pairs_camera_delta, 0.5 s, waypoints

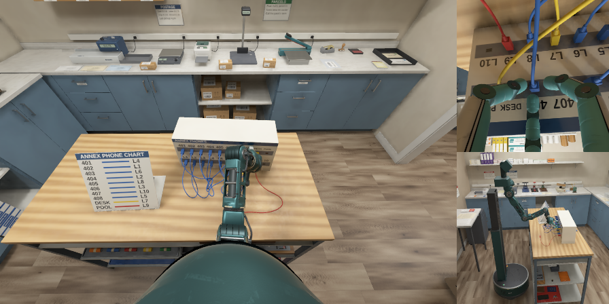R 96 24 841, 6 -13 99, -78 -62 -4, 23, tips 0 -18 153, 22 13 153, -14 8 153. Base. Head 0 50. Camera 827, 0 -64 -77

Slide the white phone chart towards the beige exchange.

position x=-22 y=-4 z=-70 rotation rx=+0.1 ry=+0.0 rz=+0.0 thumb thumb_x=+0 thumb_y=+0 thumb_z=+0 index index_x=+0 index_y=+0 index_z=+0 middle middle_x=+0 middle_y=+0 middle_z=-1 | base forward=+0 left=+0 turn_left=+0.0
